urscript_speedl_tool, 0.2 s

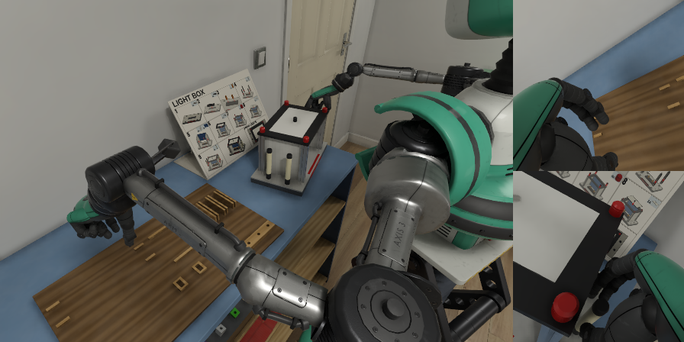R 230 538 1051, -11 97 -24, -92 -1 39, 32, tips 15 24 124, 24 70 125, 6 71 126, -10 40 65, -22 39 59. L -256 422 363, 0 100 1, 87 1 -50, 32, tips 15 -23 125, 24 -70 125, 7 -71 125, -10 -40 66, -21 -39 59. Base. Camera 1554, 0 60 80, 100 1 0

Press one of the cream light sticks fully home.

speedl(in_tool([0.002, 0.002, -0.013, 0.00, 0.00, 0.00]), a=5) # right
rq_move(171) # right
set_thumb([0.000, 0.000, 0.000]) # right
set_index([0.000, 0.000, 0.000]) # right
set_middle([0.000, 0.000, 0.000]) # right
set_ring([0.000, 0.000, 0.000]) # right
set_little([0.000, 0.000, 0.000]) # right
speedl(in_tool([0.000, 0.000, 0.000, 0.00, 0.00, 0.00]), a=5) # left
rq_move(168) # left
set_thumb([0.000, 0.000, 0.000]) # left
set_index([0.000, 0.000, 0.000]) # left
set_middle([0.000, 0.000, 0.000]) # left
set_ring([0.000, 0.000, 0.000]) # left
set_little([0.000, 0.000, 0.000]) # left
set_base([0.000, 0.000, 0.00])
